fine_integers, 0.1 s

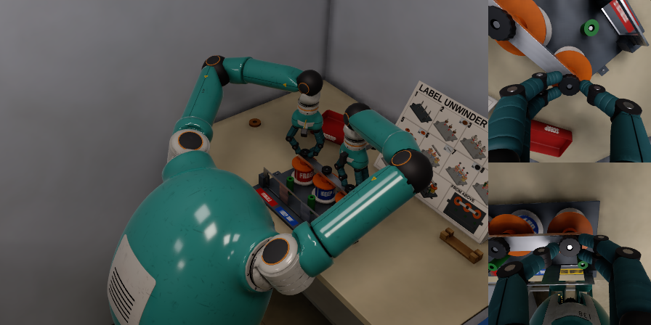R 458 13 976, 1 1 -100, 7 -100 -1, 24, tips 0 -22 145, 12 19 146, -12 18 146. L 448 212 976, -1 1 -100, -70 71 1, 21, tips 0 21 145, 12 -17 146, -12 -18 146. Base. Camera -437 -959 2104, 39 68 -63, 86 -51 -2
45816,1286,97640,-31295,-1094,-84,2354,0,-2186,14536,1151,1927,14650,-1152,1830,14609,44783,21198,97571,11936,-29012,-176,2126,0,2085,14529,1151,-1720,14588,-1152,-1781,14619,0,0,0

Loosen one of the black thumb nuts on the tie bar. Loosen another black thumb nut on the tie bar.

45834,1181,97635,-31166,-3003,-73,446,0,786,12980,1152,-383,13646,-1152,-300,13650,44882,21167,97571,13696,-28254,-130,614,0,937,14179,1151,-1134,14402,-1152,-1033,14422,-17,-26,1
